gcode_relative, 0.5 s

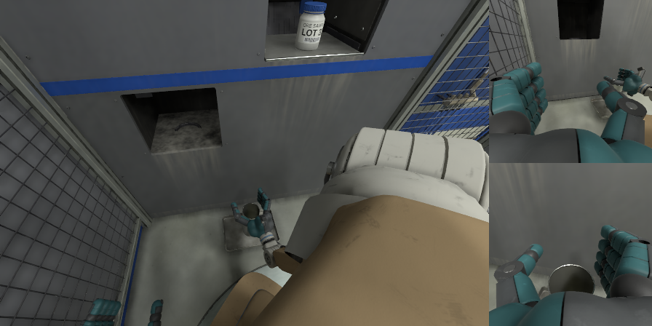R 396 -455 272, 85 -53 -1, -53 -85 0, 114, tips 0 -71 181, 43 68 184, 14 68 184, -14 68 184, -43 68 184. L 420 79 431, 57 -82 3, -82 -57 -1, 108, tips 0 69 180, 43 -65 183, 14 -65 183, -14 -65 183, -43 -65 183. Camera 149 -65 1067, 38 -55 -74, -82 -57 0

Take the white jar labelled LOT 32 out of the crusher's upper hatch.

T1 G91 G1 X0.1 Y0.2 Z46.0 A0.0 B0.0 C0.0 S114.6
T2 G91 G1 X-0.6 Y-0.1 Z45.9 A0.0 B0.0 C0.0 S109.0
